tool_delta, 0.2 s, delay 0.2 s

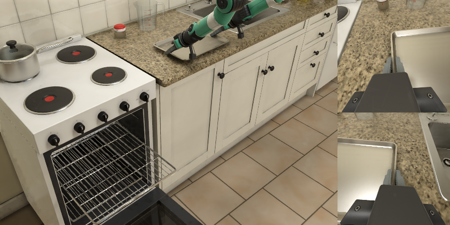R 237 714 1671, -51 66 55, 74 1 67, 12. L -3 714 1462, -50 66 56, 74 -1 67, 12. Base. Camera 1643, 0 59 81, 100 0 0

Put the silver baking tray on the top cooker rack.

R508501493499500499488 L507498492502499501488 B500500500
